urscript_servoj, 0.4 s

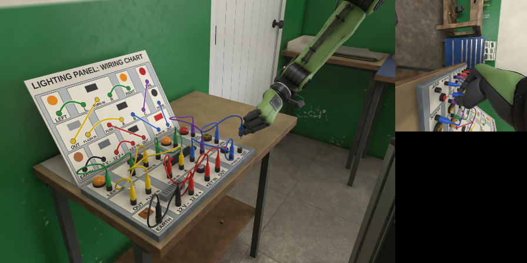R joints -49 37 93 18 -37, 234 -362 917, 67 -38 -64, 48 88 -2, 0, tips 16 37 124, 17 58 125, 7 45 63, -10 43 56. Torso joints 932. Camera 616 352 1332, -28 -84 -47, -95 32 1
servoj([-0.8618, 0.6527, 1.6266, 0.3190, -0.6444])
rq_move(255)
set_thumb([0.016, 0.037, 0.124])
set_index([0.017, 0.058, 0.125])
set_middle([0.007, 0.045, 0.063])
set_ring([-0.010, 0.043, 0.056])
set_torso([0.932])

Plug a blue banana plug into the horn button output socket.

servoj([-0.8577, 0.6452, 1.6273, 0.3052, -0.6408])
set_thumb([0.019, 0.063, 0.113])
set_index([0.021, 0.030, 0.112])
